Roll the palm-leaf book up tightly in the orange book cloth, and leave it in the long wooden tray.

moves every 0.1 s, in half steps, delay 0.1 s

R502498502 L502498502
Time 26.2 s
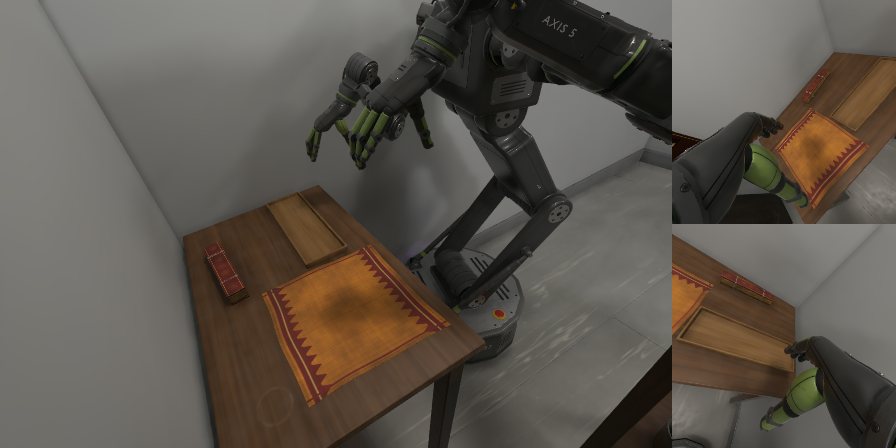C538 R484596454500600500402500482096t515488623i521606624m504606625r487607622l472604602e530601509 L515559369500600500598500518096t515512623i521394624m504394625r487393622l472396602e602546347

B501503502
B503510506
B505519513
B508528519
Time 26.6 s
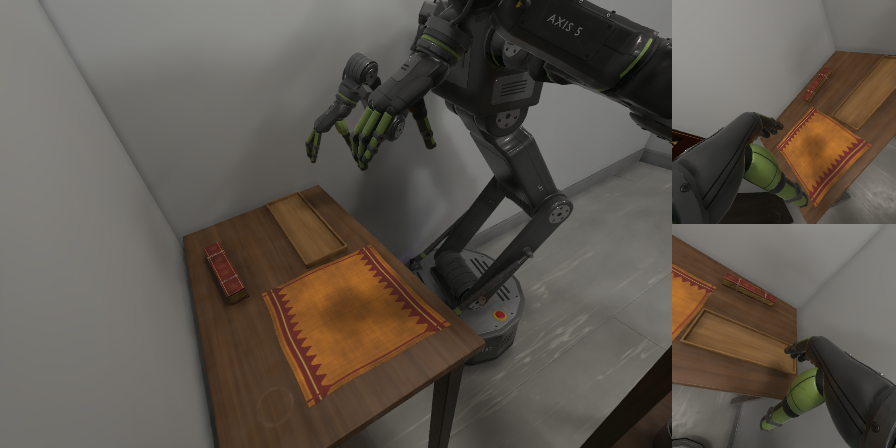C538 R484596451500600500402500481096t515488623i521606624m504606625r487607622l472604602e530601506 L516559366500600500598500519096t515512623i521394624m504394625r487393622l472396602e602546346

B510536524
L501500494 B511542528
B513548532
B514551535
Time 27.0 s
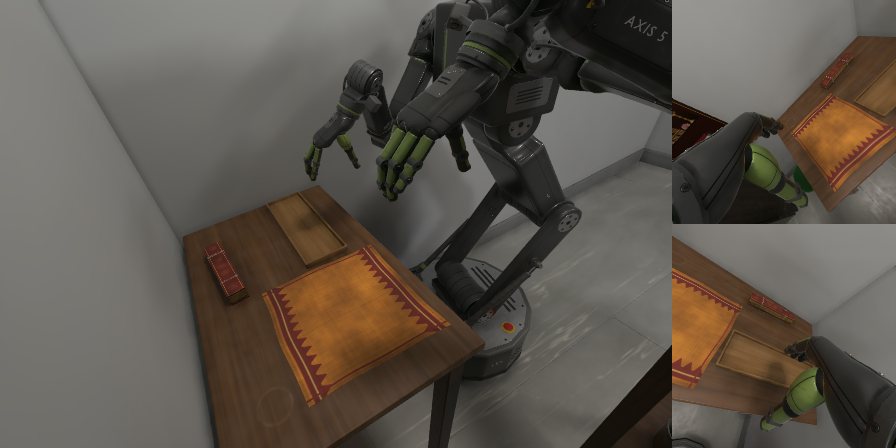C538 R486596424500600500404500473096t515488623i521606624m504606625r487607622l472604602e527601486 L524559342500600500596500527096t515512623i521394624m504394625r487393622l472396602e611546331

B513553536
B513553535
B513551534
B512547532
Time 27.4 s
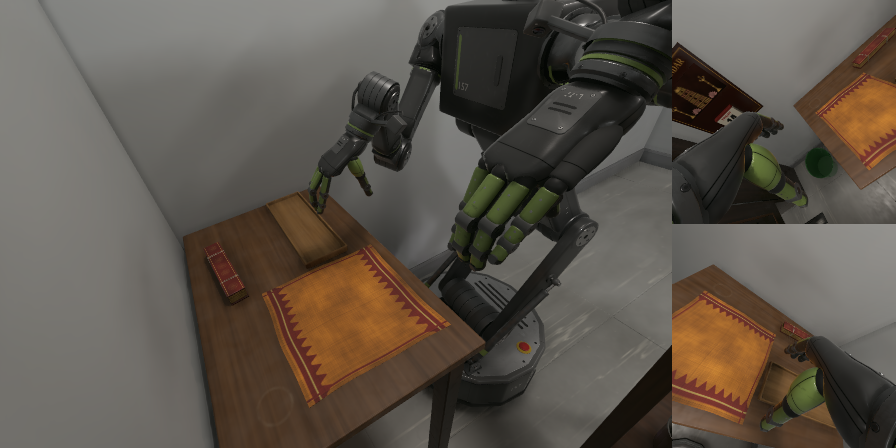C538 R492596388500600501407500463096t515488623i521606624m504606625r487607622l472604602e526601454 L539559310500600500593500537096t515512623i521394624m504394625r487393622l472396602e626546310

B511542529
B510536524
B508528518
B505519512
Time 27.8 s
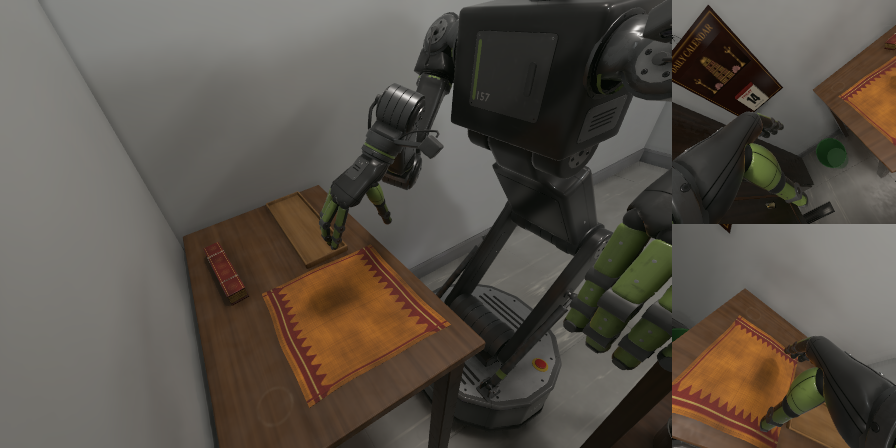C538 R499596362500600501411500455096t515488623i521606624m504606625r487607622l472604602e527601429 L553559288500600500589500545096t515512623i521394624m504394625r487393622l472396602e640546294

B503509507
hold
hold
hold
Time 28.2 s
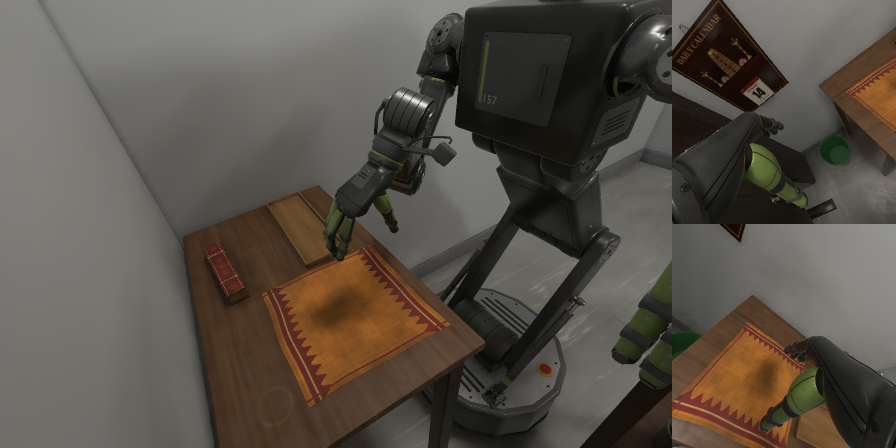C538 R500596357500600500411500454096t515488623i521606624m504606625r487607622l472604602e528601422 L556559284500600500589500547096t515512623i521394624m504394625r487393622l472396602e645545289

hold
hold
hold
hold
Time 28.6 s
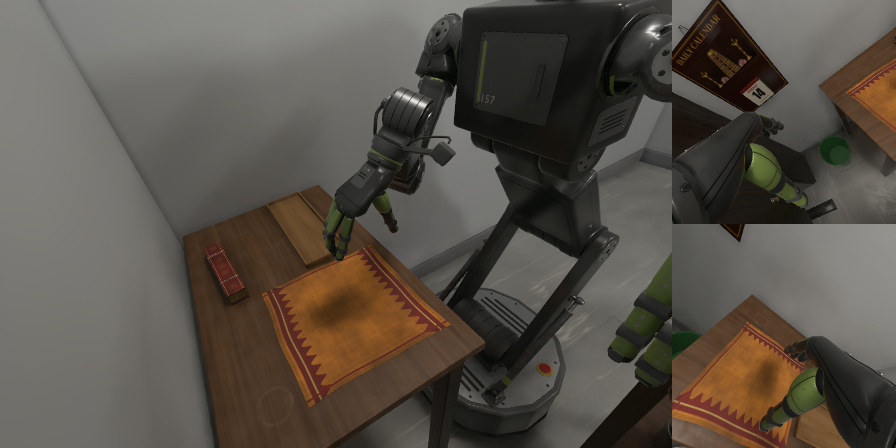C538 R500596356500600501411500454096t515488623i521606624m504606625r487607622l472604602e528601422 L555559284500600500589500547096t515512623i521394624m504394625r487393622l472396602e644546290

hold
hold
Rt500501500i500499500m500499500r500499500l500499500
R500498502t500511501i500488501m500488500r500488500l500491505
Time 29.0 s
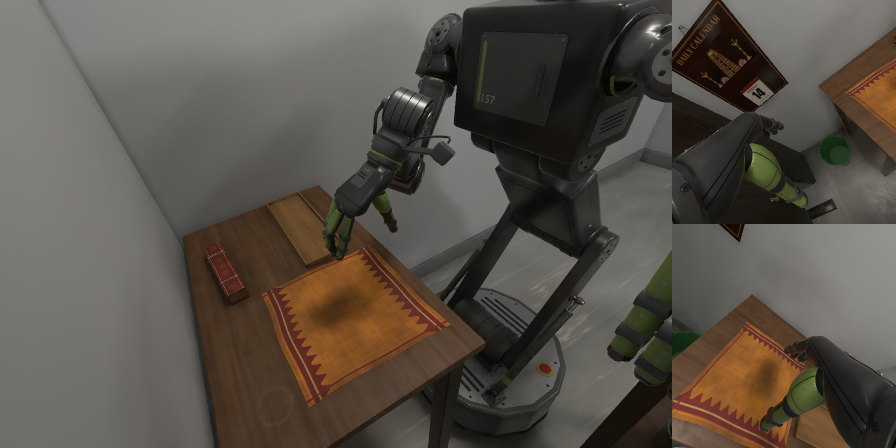C538 R500596357500600500411500454096t515488623i521606624m504606625r487607622l472604602e528601422 L555559284500600500589500547096t515512623i521394624m504394625r487393622l472396602e644546290

R495498503i500490501l500492504e487496506
R486498507t500508501m500490500r500490500e475494513
R477500514500498502500t500502500m500501500l501497501e472494519
R466500520t500506501i500496500m500499500e466492528
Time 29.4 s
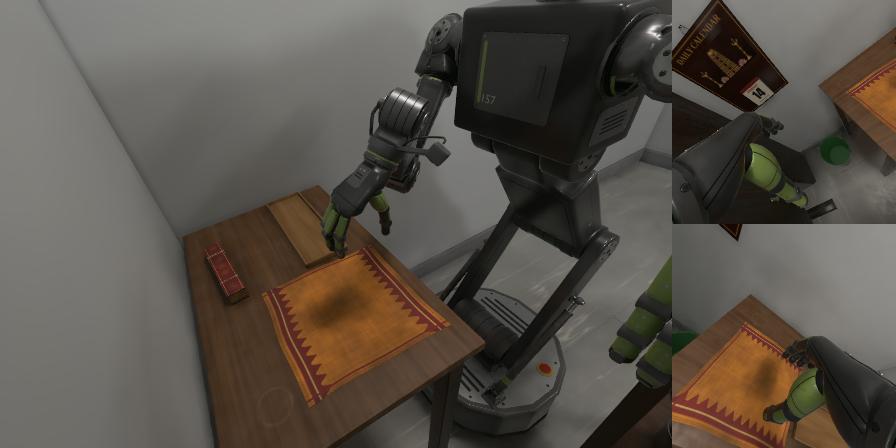C538 R498596357500600501411500454081t515498624i521595625m504594625r488595622l473594607e525600424 L555559284500600500589500547096t515512623i521394624m504394625r487393622l472396602e644546290

R455498524498498502500t500501500i500499500e456488536
R444500528498496502500t500506501i500497501m500497500l499503499e446484546
R435502530497496504500t500499500i500501500e440476557
R426502532e434466564
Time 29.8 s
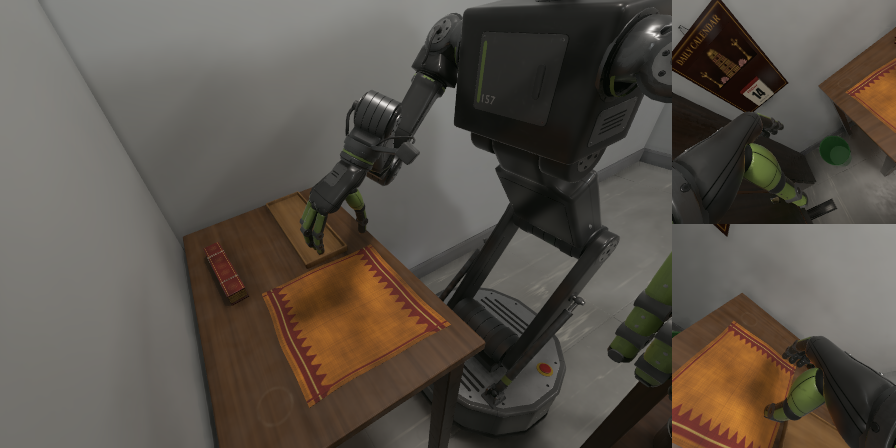C538 R487597362498600500413498451076t515502625i521593626m504594625r488594622l473593608e515598432 L555559284500600500589500547096t515512623i521394624m504394625r487393622l472396602e644546290

R418504533498498502500t500497499e435460569
R416506534497496504500
R415506536497496504500
R418510535497496504500
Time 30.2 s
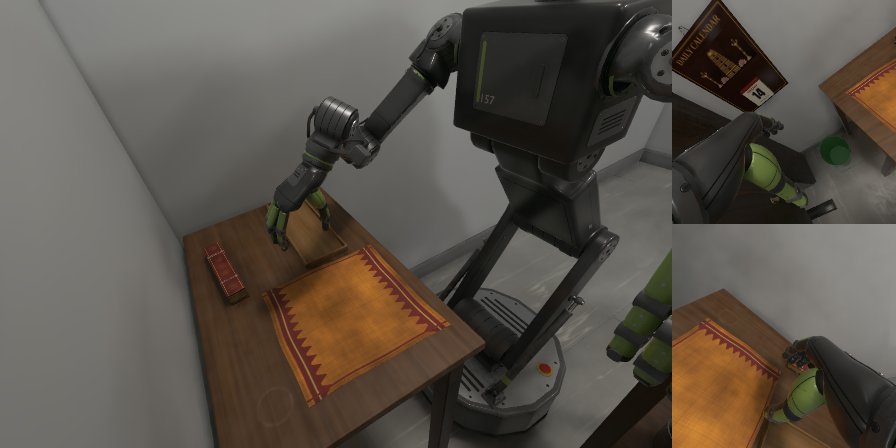C538 R468598369496600498414496449078t515500624i521594625m504593625r488594622l472595607e503591446 L555559284500600500589500547096t515512623i521394624m504394625r487393622l472396602e644546290

R418512533497496504500
R420514533497498504500
R420514535497498504500e486484528
R418516535
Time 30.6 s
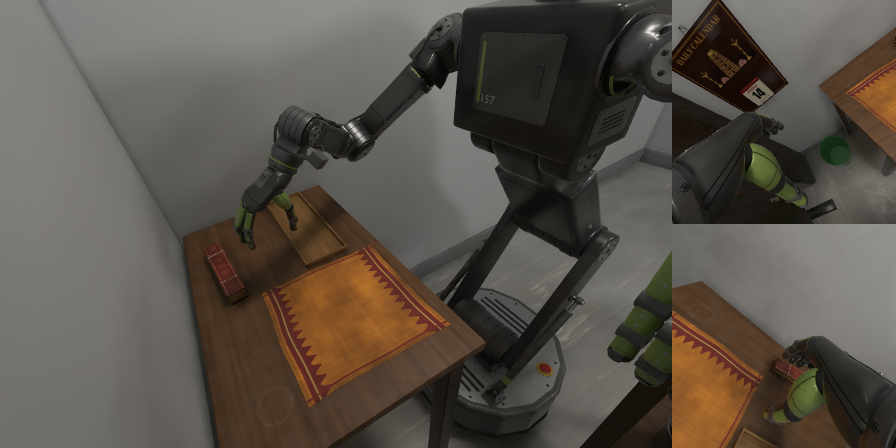C538 R450602376494600497415493447079t515500624i521594625m504593625r488594622l472595607e500589453 L555559284500600500589500547096t515512623i521394624m504394625r487393622l472396602e644546290

R416518534497498504500
R416522532
R418526531497498504500
R421528527
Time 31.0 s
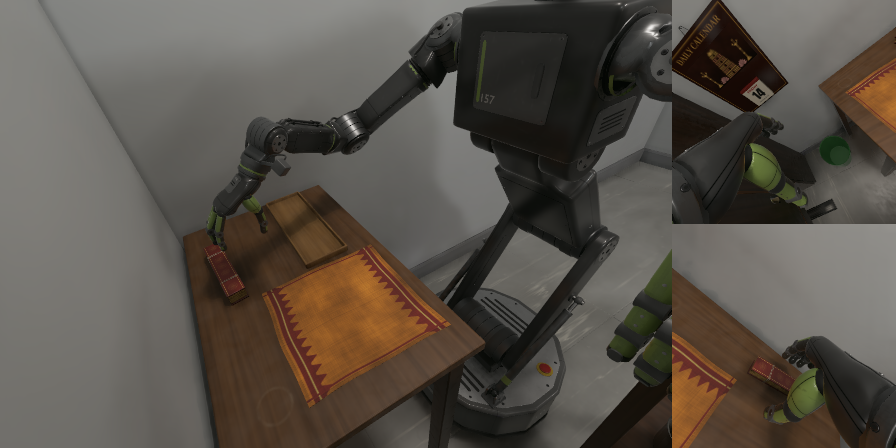C538 R431607383493600496416492446079t515500624i521594625m504593625r488594622l472595607e497585457 L555559284500600500589500547096t515512623i521394624m504394625r487393622l472396602e644547290

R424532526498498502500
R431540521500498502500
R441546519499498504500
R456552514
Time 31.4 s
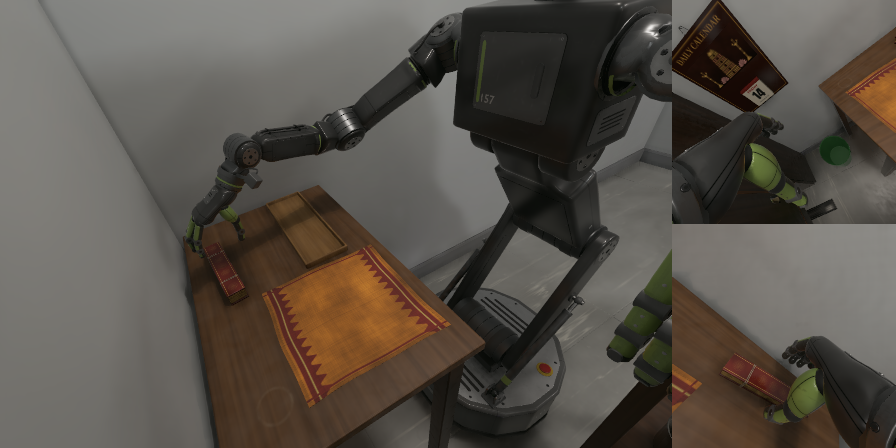C538 R414615388492600495417491445079t515500624i521594625m504593625r488594622l472595607e494580455 L555559284500600500589500547096t515512623i521394624m504394625r487393622l472396602e644547290

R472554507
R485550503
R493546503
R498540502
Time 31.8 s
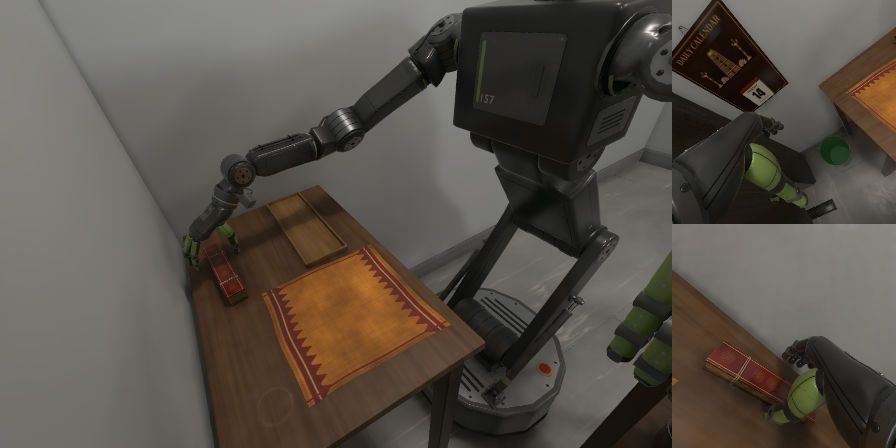C538 R408627389491599494417490444079t515500624i521594625m504593625r488594622l472595607e494579449 L555559284500600500589500547096t515512623i521394624m504394625r487393622l472396602e644547290

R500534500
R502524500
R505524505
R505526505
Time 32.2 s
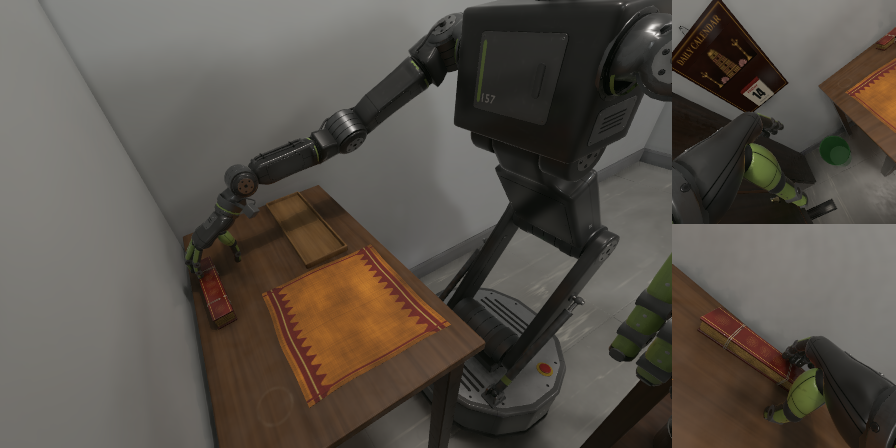C538 R407631388489599493418487445079t515500624i521594625m504594624r488594622l472595607e495579447 L556559284500600500589500546096t515512623i521394624m504394625r487393622l472396602e644547290

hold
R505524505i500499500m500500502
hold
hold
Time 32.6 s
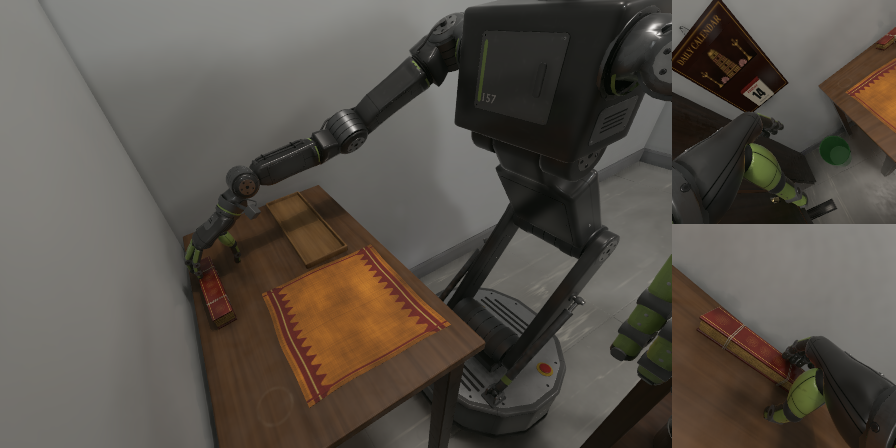C538 R407631388488599493418485445078t515500624i521593625m504593624r488594622l472595607e495579446 L556559284500600500589500547096t515512623i521394624m504394625r487393622l472396602e644546290

Rm500501503
hold
R507520507
R507514507
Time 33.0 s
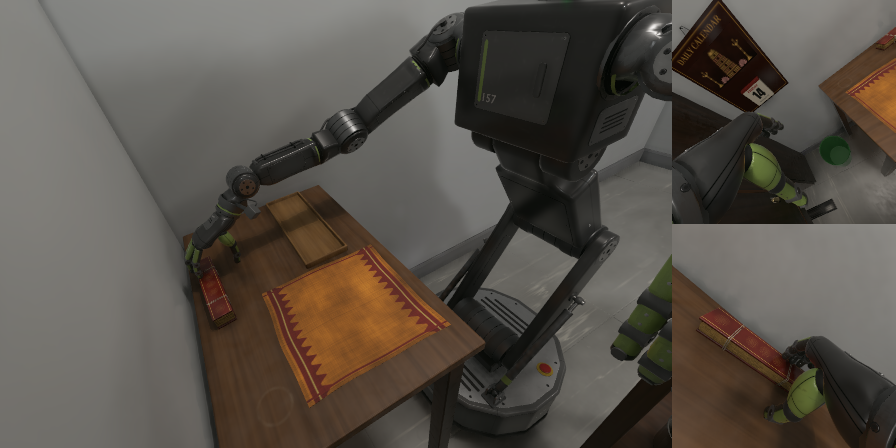C538 R407631388487599492418485445078t515500624i521593625m504592625r488594622l472595607e495579446 L556559284500600500589500547096t515512623i521394624m504394625r487393622l472396602e644546290

R505502507504500493500m500502502
R505488503501500494500m500502502
R505478495498500500500
R503472486497502505500m500500499
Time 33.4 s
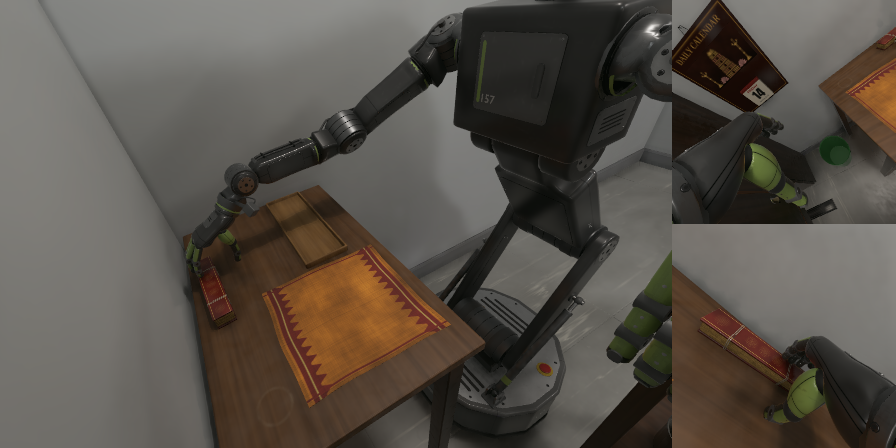C538 R407630388489599493418487445079t515500624i521593625m504594627r488594622l472595607e495580448 L555559284500600500589500547096t515512623i521394624m504394625r487393622l472396602e644546290

R504478478494502509500
R503486472494502509500m500499498
R500494469495502507500
R498500467495502507500
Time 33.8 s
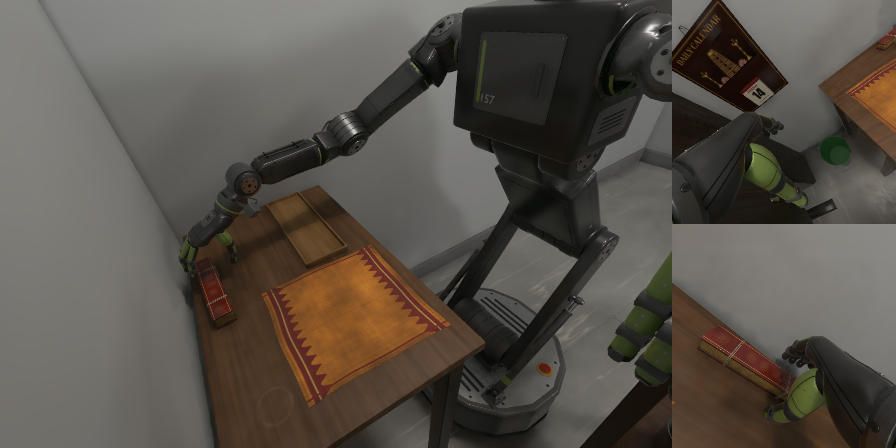C538 R407626382483598489418480447078t515500624i521593625m504594625r488594622l472595607e496581447 L555559284500600500589500547096t515512623i521394624m504394625r487393622l472396602e644547290

R500506469495502507500
R499506473497502505500
R498504479497502504500
R498502487
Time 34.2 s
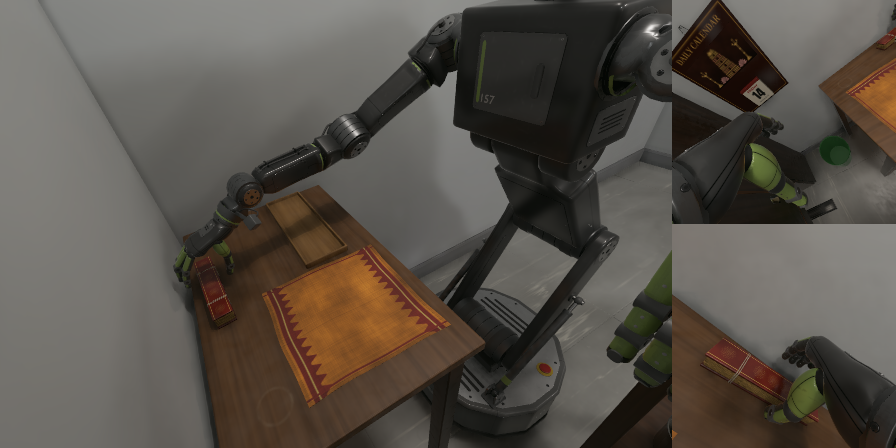C538 R406628375478597486418474449078t515500624i521593625m504593625r488594622l472595607e497580440 L555559284500600500589500547096t515512623i521394624m504394625r487393622l472396602e644547290

hold
hold
hold
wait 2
R503496505
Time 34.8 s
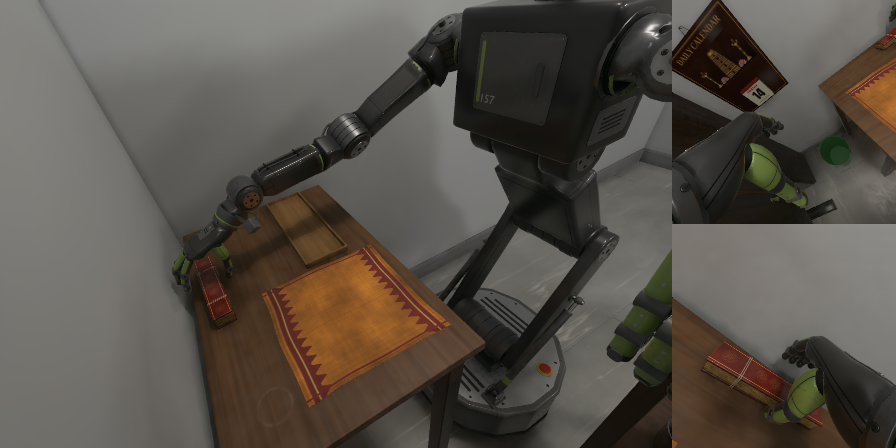C538 R406628374478597486418474449078t515500624i521593625m504593625r488594622l472595607e497579439 L555559284500600500589500547096t515512623i521394624m504394625r487393622l472396602e644547290

hold
R503496505
hold
hold
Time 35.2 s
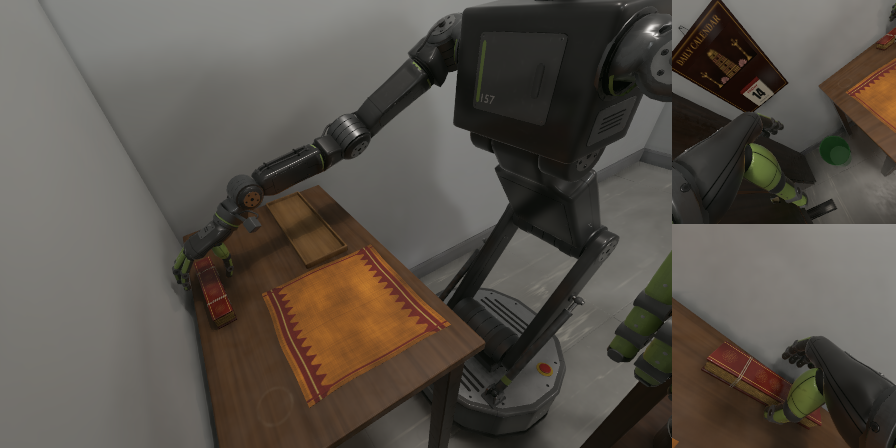C538 R406628374478597486418474449078t515500624i521593625m504593625r488594622l472595607e497580440 L555559284500600500589500547096t515512623i521394624m504394625r487393622l472396602e644547290

R500502502t500506500i500495500m500495500r500496500l500496502
R500506502
R500510500t500502500i500499500m500499500r500495500l500496502
R500514500t500508500i500496500m500498500
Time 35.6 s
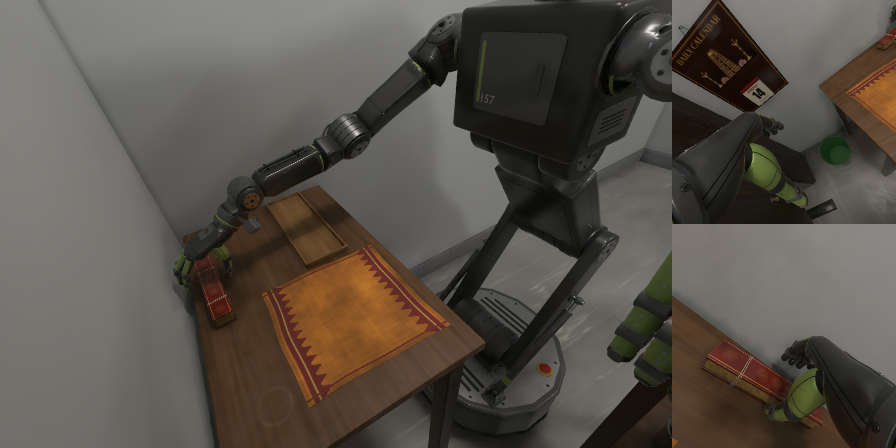C538 R406630374478597486418474449069t515505624i521589625m504589625r488590622l472591608e497579439 L555559284500600500589500547096t515512623i521394624m504394625r487393622l472396602e644547290

R500518500t500501500i500499500
R500518500500502502500
R500516502
R502514502
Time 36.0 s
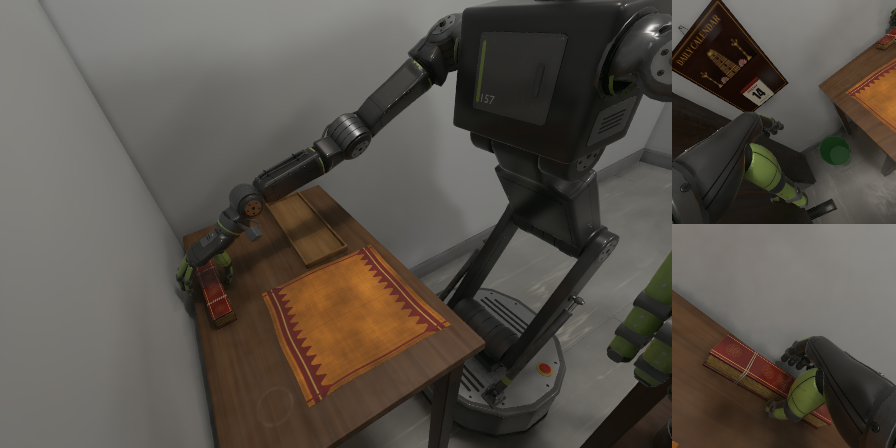C538 R406634374477596486418474449066t515507624i521587625m504588625r488588622l473589609e497578436 L555559284500600500589500547096t515512623i521394624m504394625r487393622l472396602e644547290

R502508502500500500500
R502504502
hold
hold
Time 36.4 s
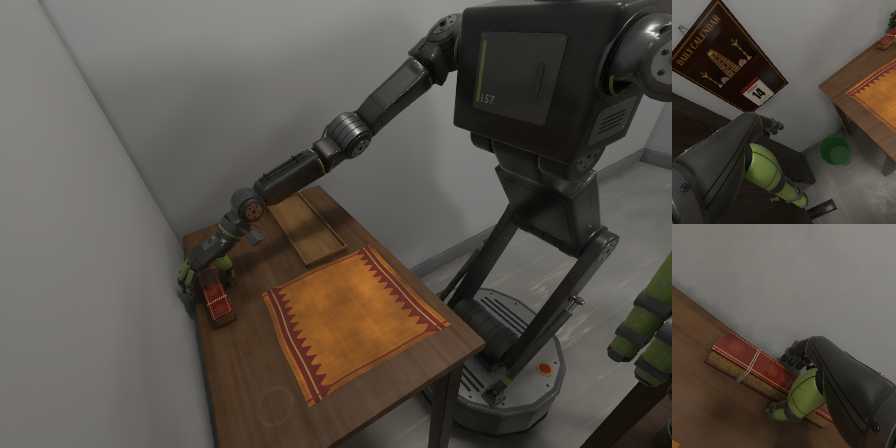C538 R406635374477596487418474449067t515506624i521588625m504588625r488588622l473589609e497577434 L555559284500600500589500547096t515512623i521394624m504394625r487393622l472396602e644547290

R502500502
hold
hold
Rt500506500i500495500m500495500r500495500l500497500
Rl500497500
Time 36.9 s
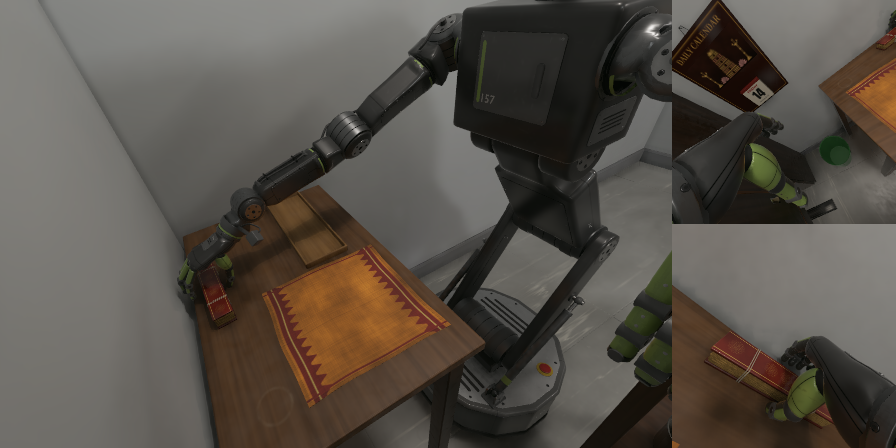C538 R405635374478597487418474449067t515506624i521588625m504588625r488588622l473589609e497576434 L555559284500600500589500547096t515512623i521394624m504394625r487393622l472396602e644547290

Rt500506500i500495500m500495500r500495500l500498500
Rt500505500i500495500m500495500r500495500l499502499
Rt500505500i500495500m500495500r500495500l499503498
Rt500500501i500495500m500495500r500495500l499504498
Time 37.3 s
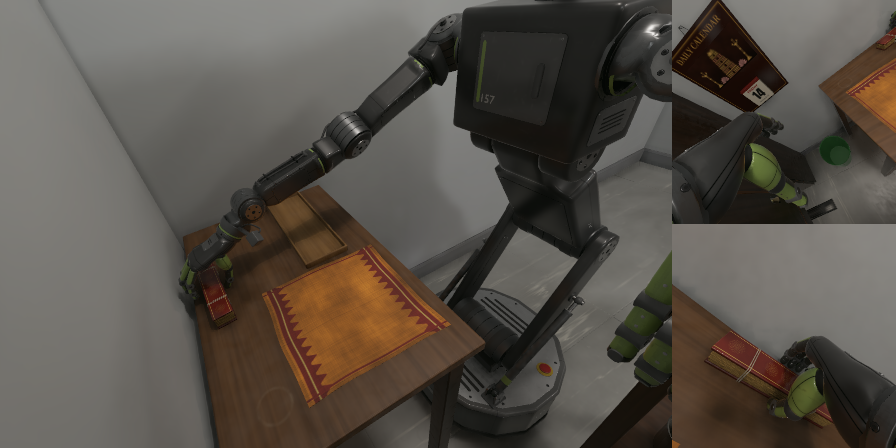C538 R405636374478597487418474449056t515511624i521582625m504582625r488582622l473582611e497576434 L555559284500600500589500547096t515512623i521394624m504394625r487393622l472396602e644547290

Rt500499500i500495500m500495500r500495500l499508498
Ri500495500m500495500r500495500
Ri500495500m500495500r500495500
Ri500495500m500495500r500495500
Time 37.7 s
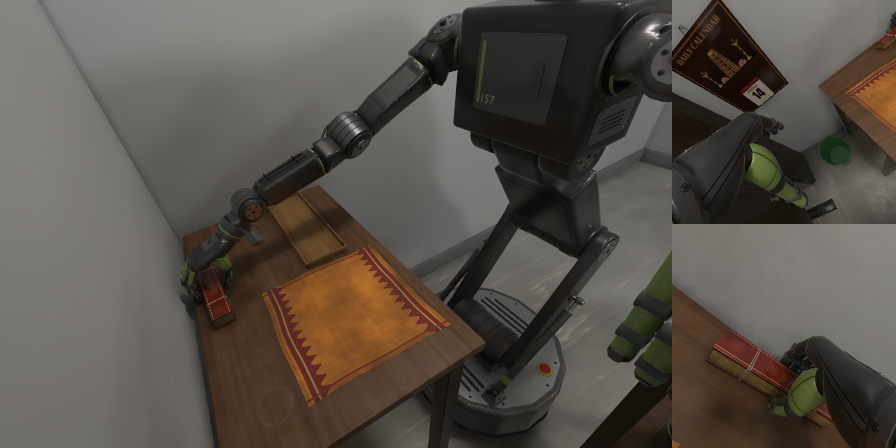C538 R405636374477597487418474449049t515512624i521575625m504576625r488576622l473588610e497576434 L555559284500600500589500547096t515512623i521394624m504394625r487393622l472396602e644547290

Ri500495500m500495500r500494500
Ri500499500m500495500r500494500
Rt500503500i500499500m499500500r500499500
Rt500509500i500498500m500501500r500499499
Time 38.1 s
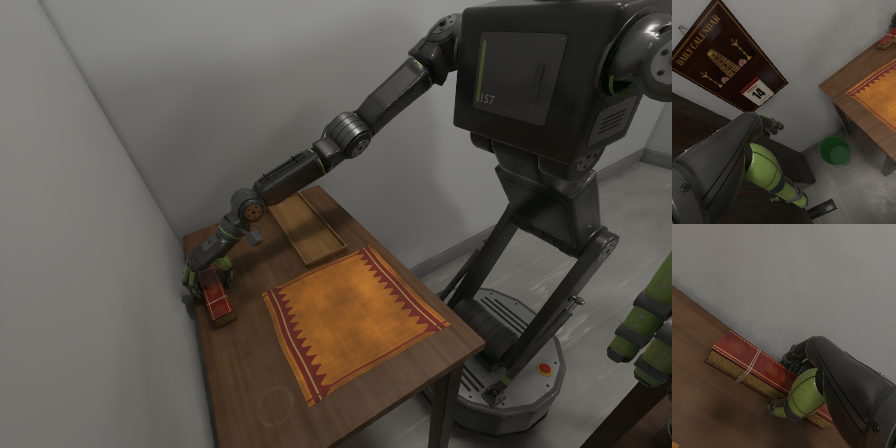C538 R405636373477596487418474449046t515510624i521571626m504571625r488571622l472590609e497576434 L555559284500600500589500547096t515512623i521394624m504394625r487393622l472396602e644547290

Rt501514499i500495499m500500499r500498499
Rm500498499r500498499
Rt500513499i500493498m500496499
Rt500515498i500492498
R502494502t501517498i500491498m500495499 L499500504
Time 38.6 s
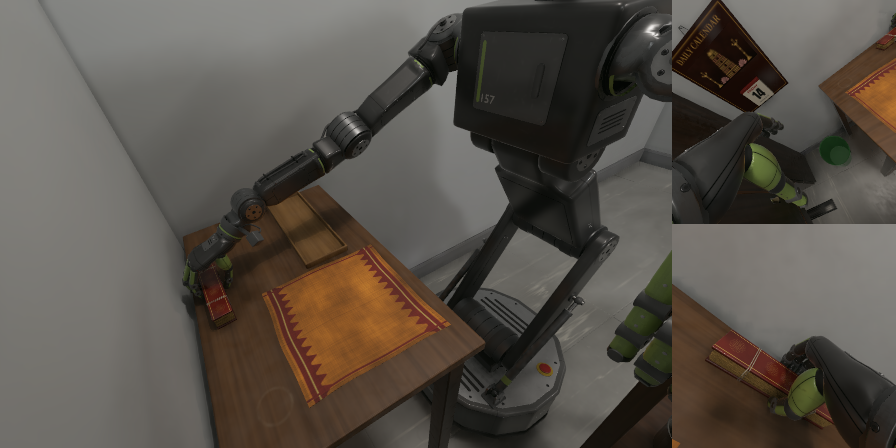C538 R406636374478597487418474449043t515513624i521570625m504571625r487571622l472590609e497576434 L555559284500600500589500547096t515512623i521394624m504394625r487393622l472396602e644547290

R502492502t501518498m500496499 L497502504
R504484503 L493504505
R505476503 L487506506e515446505
R510466502 L480510506
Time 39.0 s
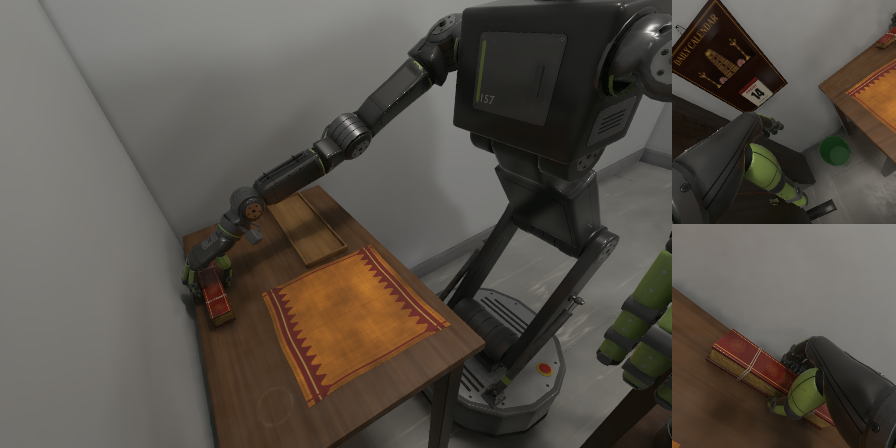C538 R406634373477597487418474449042t516513624i521570625m504571625r487571621l472590609e497577435 L553560284500600500589500547096t515512623i521394624m504394625r487393622l472396602e644544290

R518460500 L474514509
R532464494500502500500 L465520509
R545472489e511532529 L457526512500502502500
R557478481 L451530513
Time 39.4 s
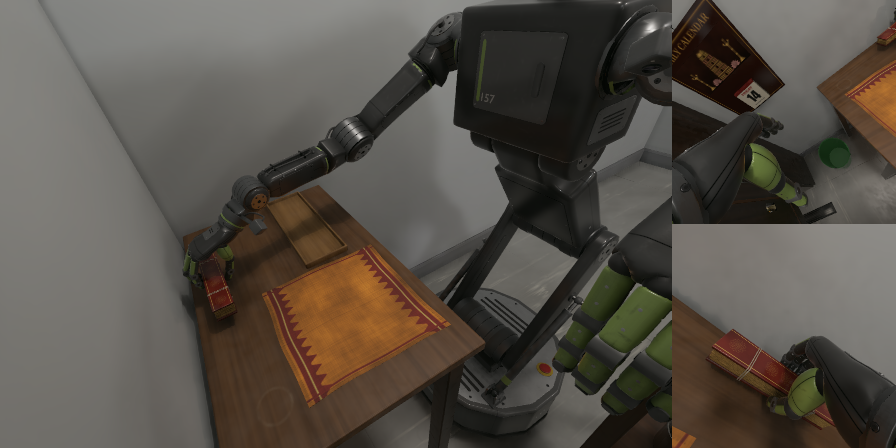C538 R411627372477596487417474450042t516513624i521570625m504571625r487571621l472590609e499582441 L547564286501600500589500546096t515512623i521394624m504394625r487393622l472396602e646522292

R565482478500502500500 L449534512
R569484479 L448536514500502502500
R571488481 L450538517
R569494481500502498500 L448536516
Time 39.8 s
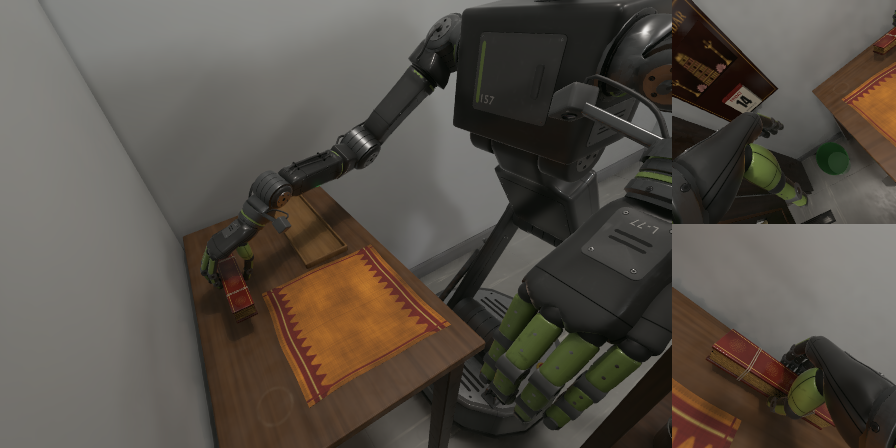C538 R425624367476596487417473451042t516513624i521570625m504571625r487571621l472590609e503591446 L535573288501600500589500545096t515512623i521394624m504394625r487393622l472396602e634509292

R570498477 L446538516500502502500
R572500478t499517497 L448540516
R571500479500502500500 L450542515
R571500481e514512503 L452546515500502502500
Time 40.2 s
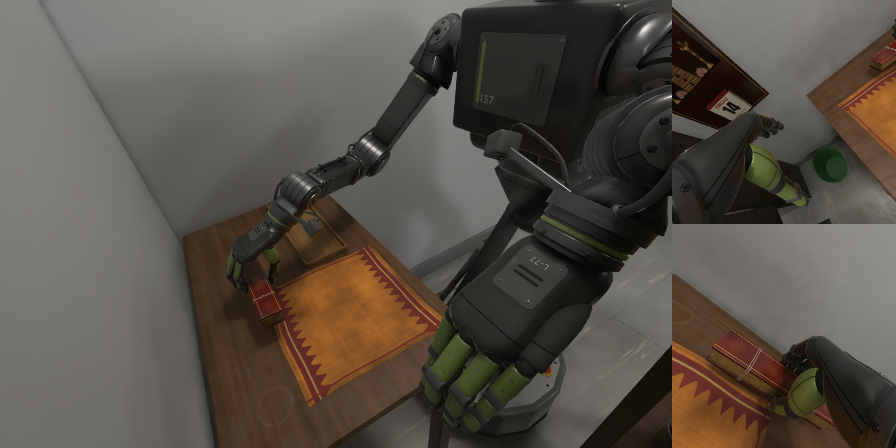C538 R441624362477596488416474452042t515513624i521570625m504571625r487571621l472590609e509597446 L523582291501600500590500544096t515512623i521394624m504394625r487393622l472396602e617504292

R571500479e507506504 L454546515
R567502483500502498500 L456542516
R567502481 L456542516500502502500
R567502481500502500500 L458540516
